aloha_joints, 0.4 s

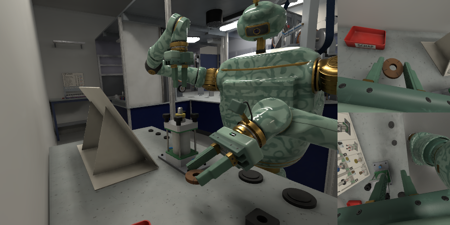R joints 122 44 -72 117 -118 142 120, 396 -182 1106, 1 0 -100, -100 9 -1, 32. L joints 65 38 -59 113 42 -66 -118, 626 91 933, 79 -39 -46, -45 -89 -1, 44. Torso joints 236. Base. Camera 893 317 1125, -64 -74 -18, -75 66 -5
[1.127, 0.662, -1.033, 1.977, 0.737, -1.151, -2.054, 0.40, 2.127, 0.772, -1.262, 2.047, -2.059, 2.479, 2.090, 0.29, 0.236, 0.000, 0.000, 0.000]

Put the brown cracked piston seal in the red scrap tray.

[1.307, 0.535, -1.063, 1.562, 0.906, -1.086, -2.224, 0.39, 2.126, 0.773, -1.261, 2.047, -2.059, 2.479, 2.089, 0.29, 0.236, 0.000, 0.000, 0.000]
